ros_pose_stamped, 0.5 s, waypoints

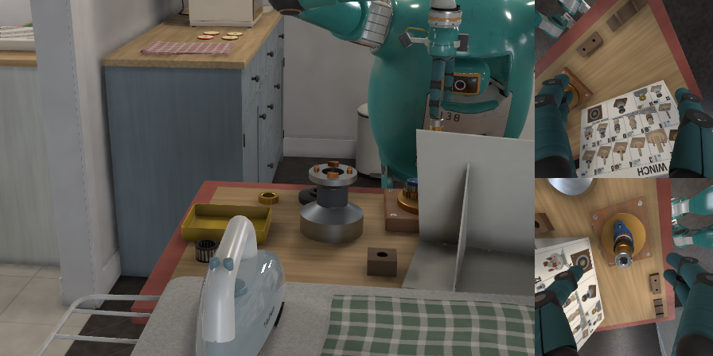R 407 -148 243, 0 0 -100, -93 36 0, 103, tips 0 -61 145, 12 60 147, -12 60 147. L 479 151 303, 0 0 -100, 75 67 0, 126, tips 0 75 145, 12 -74 147, -12 -74 147. Camera 1777 -532 610, -93 4 -35, 4 100 0
right_pose: {position: {x: 0.4068, y: -0.1481, z: 0.2430}, orientation: {x: -0.565, y: 0.825, z: -0.001, w: 0.000}}
right_gripper: {position: 0.1034}
right_thumb: {thumb_x: 0.0000, thumb_y: -0.0609, thumb_z: 0.1454}
right_index: {index_x: 0.0115, index_y: 0.0597, index_z: 0.1470}
right_middle: {middle_x: -0.0115, middle_y: 0.0596, middle_z: 0.1471}
left_pose: {position: {x: 0.4791, y: 0.1511, z: 0.3029}, orientation: {x: 0.409, y: 0.913, z: 0.000, w: 0.001}}
left_gripper: {position: 0.1261}
left_thumb: {thumb_x: 0.0000, thumb_y: 0.0751, thumb_z: 0.1454}
left_index: {index_x: 0.0115, index_y: -0.0741, index_z: 0.1465}
left_middle: {middle_x: -0.0115, middle_y: -0.0741, middle_z: 0.1465}

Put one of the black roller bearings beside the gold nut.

right_pose: {position: {x: 0.4073, y: -0.1489, z: 0.2368}, orientation: {x: -0.565, y: 0.825, z: 0.000, w: 0.000}}
right_gripper: {position: 0.0859}
right_thumb: {thumb_x: 0.0000, thumb_y: -0.0494, thumb_z: 0.1454}
right_index: {index_x: 0.0115, index_y: 0.0507, index_z: 0.1460}
right_middle: {middle_x: -0.0115, middle_y: 0.0506, middle_z: 0.1461}
left_pose: {position: {x: 0.4791, y: 0.1511, z: 0.3029}, orientation: {x: 0.408, y: 0.913, z: 0.000, w: 0.001}}
